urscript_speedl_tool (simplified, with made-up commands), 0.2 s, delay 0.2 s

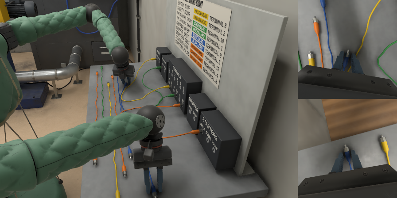R 16 584 466, 6 91 -42, -99 0 -14, 25. L -127 582 1184, 7 91 42, 98 0 -18, 23. Base. Camera 600, 0 51 86, 100 0 0

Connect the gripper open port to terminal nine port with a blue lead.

right: speedl(in_tool([0.000, 0.000, 0.000, 0.00, 0.00, 0.00]), a=5)
right: rq_move(255)
left: speedl(in_tool([-0.006, 0.000, 0.012, 0.00, 0.00, 0.00]), a=5)
left: rq_move(254)
set_base([0.000, 0.000, 0.00])
